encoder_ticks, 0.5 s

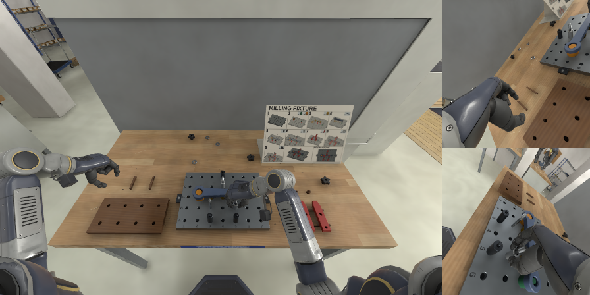R joints 29 11 -40 102 41 -89 -56, 399 -58 910, 1 3 -100, 27 96 3, 14, tips 15 32 124, 24 60 125, 6 61 126, -10 43 56, -22 42 51. L joints 77 43 -46 98 61 -96 -34, 436 398 1037, 0 0 -100, -90 44 0, 20, tips 15 -22 124, 15 -71 126, 6 -43 74, -10 -40 66, -21 -39 59. Torso joints 668. Base. Head 0 46. Camera 113 2 1531, 70 0 -72, 0 -100 0
2376,2176,1597,3206,2514,1032,1413,14,15,32,124,24,60,125,6,61,126,-10,43,56,-22,42,51,2924,2537,1529,3163,2744,959,1660,20,15,-22,124,15,-71,126,6,-43,74,-10,-40,66,-21,-39,59,668,0,0,2048,2046,2568

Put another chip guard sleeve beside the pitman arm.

2365,2204,1602,3234,2528,1000,1455,31,15,23,124,24,71,125,6,71,125,-10,42,60,-22,41,55,2924,2537,1529,3163,2744,959,1660,20,15,-22,124,15,-71,126,6,-43,74,-10,-40,66,-22,-39,59,668,0,0,2048,2046,2569
